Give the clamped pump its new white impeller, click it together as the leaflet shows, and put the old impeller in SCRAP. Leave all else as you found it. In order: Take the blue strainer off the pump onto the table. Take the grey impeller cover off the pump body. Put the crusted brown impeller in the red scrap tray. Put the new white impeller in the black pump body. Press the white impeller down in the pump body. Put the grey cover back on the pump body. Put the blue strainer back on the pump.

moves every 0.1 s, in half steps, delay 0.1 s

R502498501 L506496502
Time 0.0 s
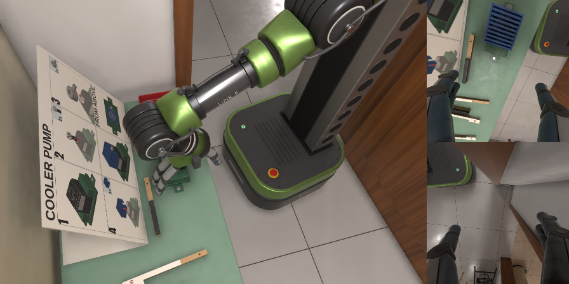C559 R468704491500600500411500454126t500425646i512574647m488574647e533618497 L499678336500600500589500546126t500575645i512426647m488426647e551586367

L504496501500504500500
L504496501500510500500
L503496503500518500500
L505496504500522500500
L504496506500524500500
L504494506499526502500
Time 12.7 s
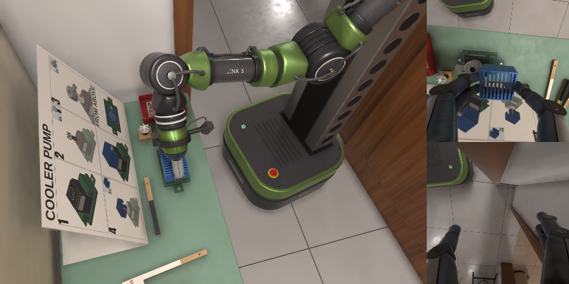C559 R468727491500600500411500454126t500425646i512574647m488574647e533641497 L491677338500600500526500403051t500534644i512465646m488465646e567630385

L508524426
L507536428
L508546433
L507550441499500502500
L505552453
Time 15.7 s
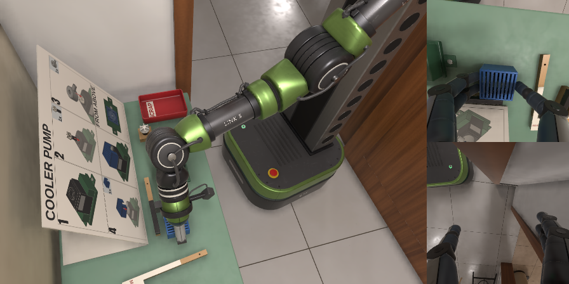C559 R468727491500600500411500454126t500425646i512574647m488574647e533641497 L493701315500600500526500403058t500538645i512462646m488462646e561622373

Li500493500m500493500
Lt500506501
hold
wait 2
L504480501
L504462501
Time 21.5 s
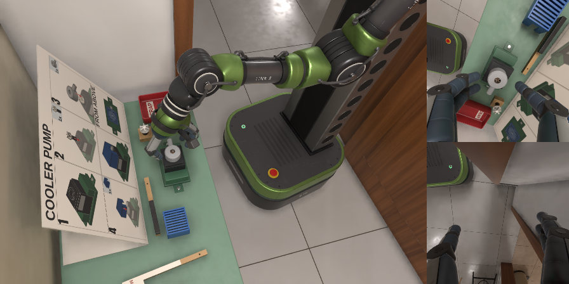C559 R468727491500600500411500454126t500425646i512574647m488574647e533641497 L488684356500600500420500439059t500538645i512462646m488462647e584640394

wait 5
L502502501
L502508501t500496500i500503500m500503500
L502514501t500499500i500502500m500502500
L502516501t500495500i500504500m500504500
L502518501t500500501i500501500m500501500
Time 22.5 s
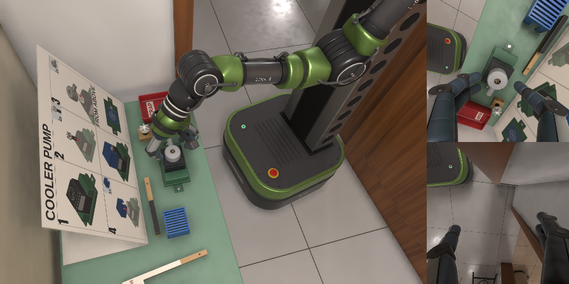C559 R468727491500600500411500454126t500425646i512574647m488574647e533641497 L488687356500600500421500439053t500535645i512465647m488465647e584640394

L502516501t500499500
L502516501t500501500
L502514501
hold
L500504500
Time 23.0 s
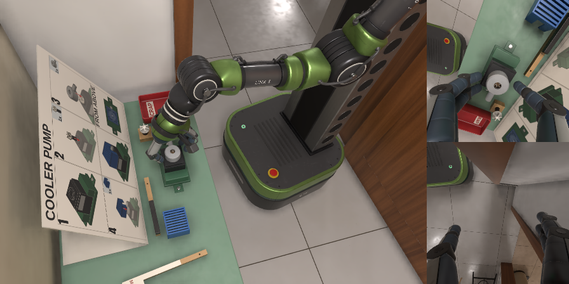C559 R468727491500600500411500454126t500425646i512574647m488574647e533641497 L488690356500600500420500439053t500536645i512465647m488465647e584641394

hold
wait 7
Lt500497500i500503500m500504500
Lt500488500i500512500m500512500
Lt500488500m500512500
Lt500488500i500512500m500511500
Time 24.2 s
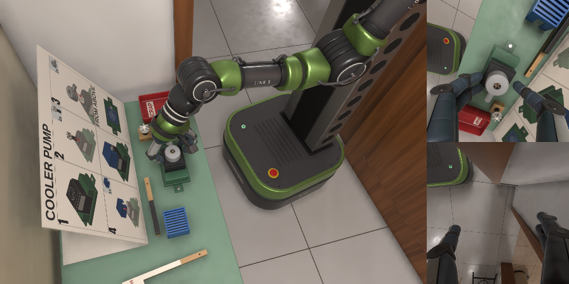C559 R468727491500600500411500454126t500425646i512574647m488574647e533641497 L488690356500600500420500439041t500530646i512471647m488471647e584641394

Lt500495499i500504499m500504499
Lt500490496i500508497m500508497
Lt500483493i500513495m500513495
Lt500482493i500514496m500514496
Lt500482494i500515496m500514496
hold
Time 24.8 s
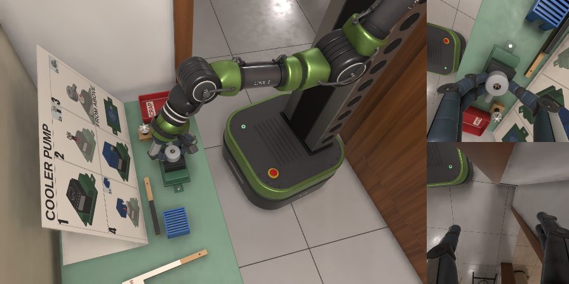C559 R468727491500600500411500454126t500425646i512574647m488574647e533641497 L488690356500600500420500439029t500523645i512476646m488477646e584641394

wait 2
L503494499
L503490499
L503484499
L503478499
L504480501
L504482501
L502482501
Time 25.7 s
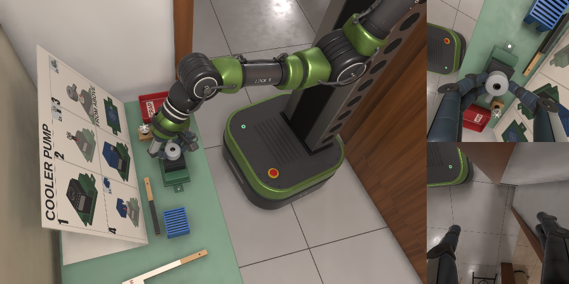C559 R469727491500600500411500454126t500425646i512574647m488574647e533641497 L488687356500600500421500439029t500523645i512476646m488477646e584640394

L501482498
L501480498
L502482501
L502482501
L502482501
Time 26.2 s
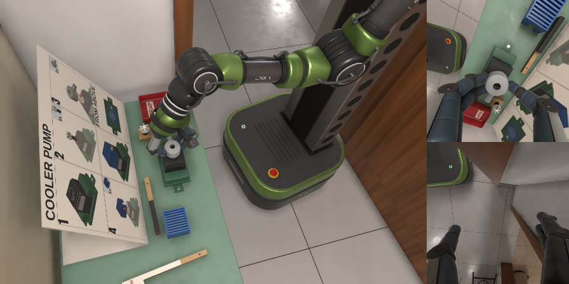C559 R468727491500600500411500454126t500425646i512574647m488574647e533641497 L488683356500600500420500439029t500523645i512476646m488477646e583640394

L502482501
L502484501
hold
L502494501
hold
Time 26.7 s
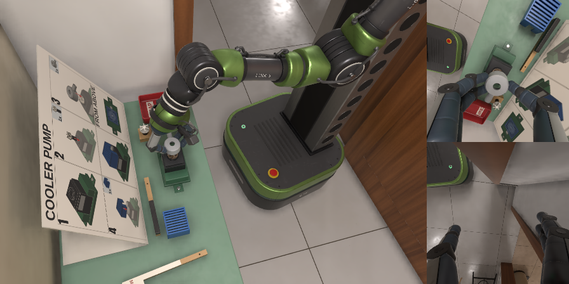C559 R468727491500600500411500454126t500425646i512574647m488574647e533641497 L488680356500600500420500439029t500523645i512476646m488477646e583640393

hold
L515500488500498500500
L526500476500494500500
L538504465500490500500
L542506462500490500500
L544512463500488500500
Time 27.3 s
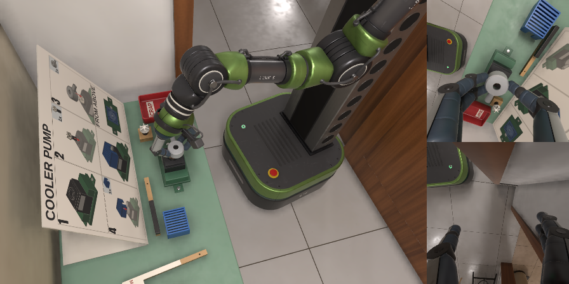C559 R468727491500600500411500454126t500425646i512574647m488574647e533641497 L492681352500600500423500436029t500523645i512476646m488477646e586641393

L544514463500488500500
L544522467500488500500
L543528469500490500500
L542538473500490500500
L541546475500490500500
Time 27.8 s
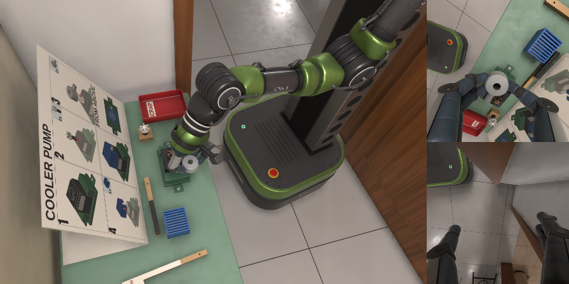C559 R468727491500600500411500454126t500425646i512574647m488574647e533641497 L501685344500600500428500430029t500523645i512476646m488477646e592643393

L535552479498492499500
L529556485498494499500
L521554491
L513552494
L508548496
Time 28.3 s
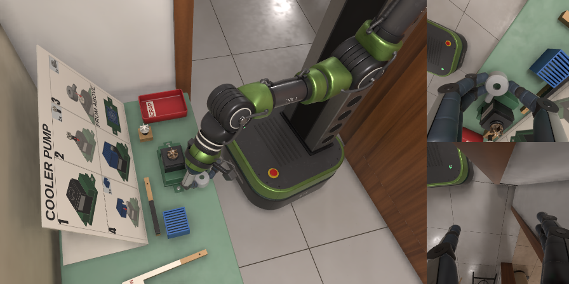C559 R469727491500600500411500454126t500425646i512574647m488574647e533641497 L507698340500600500432500427029t500523645i512476646m488477646e596644394

L505544498
L504530500
hold
hold
hold
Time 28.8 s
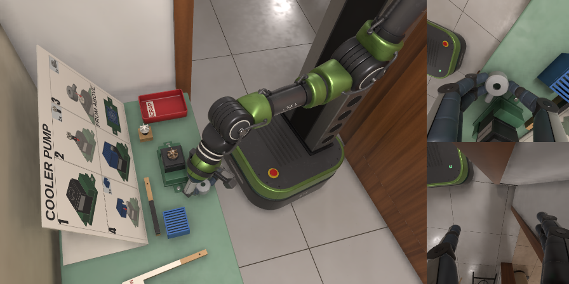C559 R468727491500600500411500454126t500425646i512574647m488574647e533641497 L508704340500600500432500427029t500523645i512476646m488477646e596644394

L502500501
L502502501
L501506503
L501506503
L502506501
L503506499
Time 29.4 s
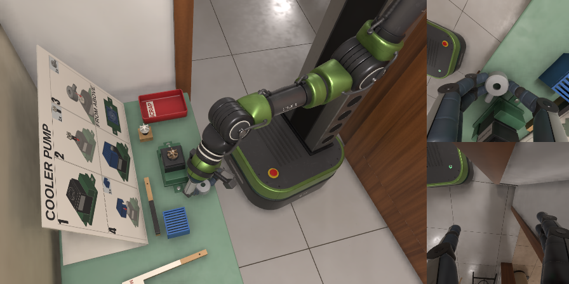C559 R469727491500600500411500454126t500425646i512574647m488574647e533641497 L508705340500600500432500427029t500523645i512476646m488477646e596644394

hold
hold
L502500501
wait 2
Lt500491497i500508498m500507498
Lt500499500i500501500m500501500
Lt500502500i500499500m500498500
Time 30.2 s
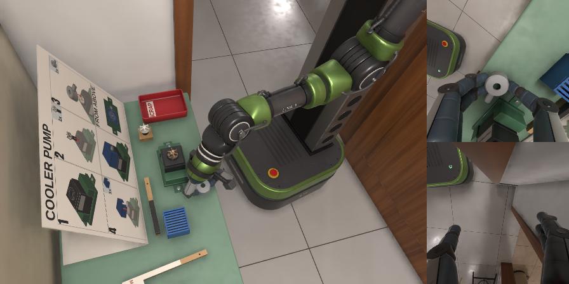C559 R469727491500600500411500454126t500425646i512574647m488574647e533641497 L508706340500600500432500427030t500524645i512475646m488477646e596644394

Lt500503500i500497500m500497500
Lt500503500i500496500m500496500
Lt500508500i500492500m500491500
Lt500508500
hold
Lm500497500
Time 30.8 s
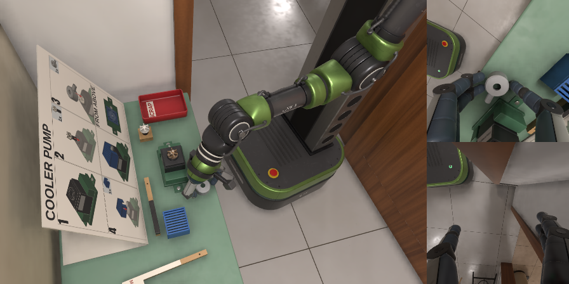C559 R468727491500600500411500454126t500425646i512574647m488574647e533641497 L508706340500600500432500427047t500533645i512468646m488468646e596644394

hold
Lt500501501
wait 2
L502486501
L502472501
L502458501
L500452500
